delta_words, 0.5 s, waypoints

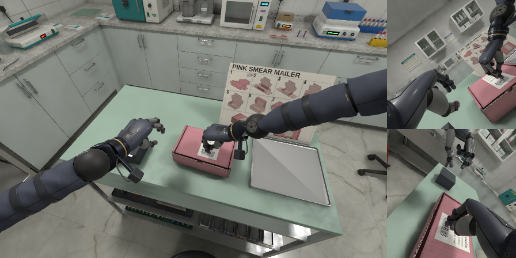R 59 549 376, -13 99 6, -90 -14 41, 0, tips 15 56 119, 23 45 123, 5 42 120, -10 43 56, -22 42 51. L -122 456 366, 29 82 49, -40 57 -72, 28, tips 15 -25 125, 24 -68 126, 6 -69 125, -10 -40 66, -22 -39 59. Base. Head 0 49. Camera 1515, 0 75 66, 100 0 0

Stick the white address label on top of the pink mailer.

R down 21 away 1t506525483i496487493m499490494r500500501l500500500 L down 1 away 1 tipaway 0t500500500m500500501r500500500l500500500 B500500500 E500499
